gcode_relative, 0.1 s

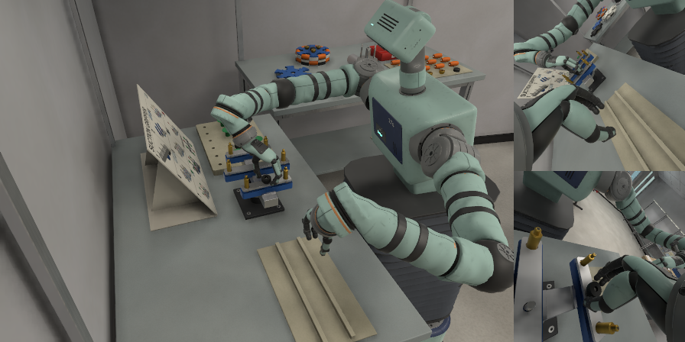R 498 91 127, 0 0 -100, -74 68 0, 33, tips 13 16 104, 18 62 105, 3 62 105. L 442 356 140, 1 0 -100, -13 99 0, 36, tips 13 -15 104, 18 -64 105, 3 -63 105. Base. Camera 656 911 750, -13 -80 -58, -98 18 -3

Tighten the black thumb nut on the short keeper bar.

T1 G91 G1 X0.0 Y0.0 Z0.0 A0.0 B0.0 C0.0 S23.8
T2 G91 G1 X0.0 Y0.0 Z0.0 A0.0 B0.0 C0.0 S35.9
